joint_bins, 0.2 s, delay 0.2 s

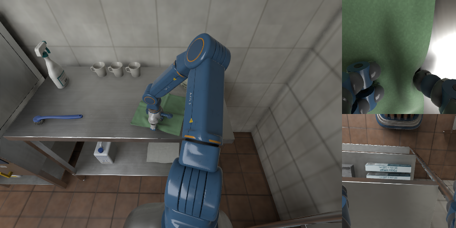R joints -42 35 -15 116 -14 41 -49, 379 11 1100, 0 0 -100, 0 100 0, 115, tips 0 -72 116, 15 70 117, -15 70 117. L joints 74 42 -47 110 73 38 -91, -104 575 924, 2 4 -100, -24 -97 -4, 34, tips 0 28 116, 15 -29 117, -15 -29 117. Torso joints 306. Camera -21 75 1634, -1 62 -79, 100 1 0

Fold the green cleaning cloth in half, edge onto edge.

128 128 128 128 128 128 128 255 128 128 128 128 128 128 128 128 128 128 128 128 128 128 128 128 48 128 126 128 128 130 128 128 131 128 128
